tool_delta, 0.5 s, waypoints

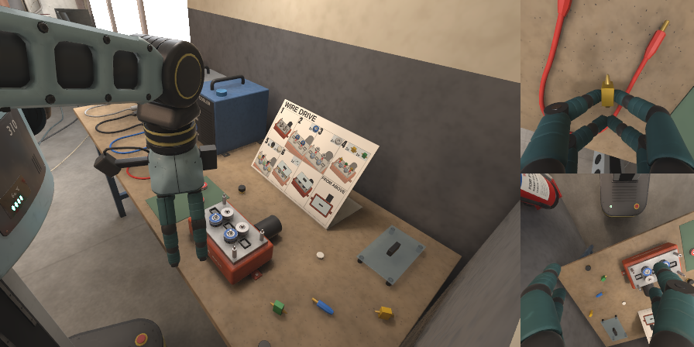R -99 305 293, 0 100 0, -29 0 96, 112, tips 19 -66 131, 19 66 131, -19 66 131, -19 -66 131. L -347 570 887, 0 100 0, 90 0 -44, 8, tips 19 12 130, 19 -12 130, -19 -5 128, -19 6 128. Base. Camera 1456, 3 58 81, 100 -6 0

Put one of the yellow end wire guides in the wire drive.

R500500500500500500500 L474547446500500545492t500486494i500522489m500514492r500486492
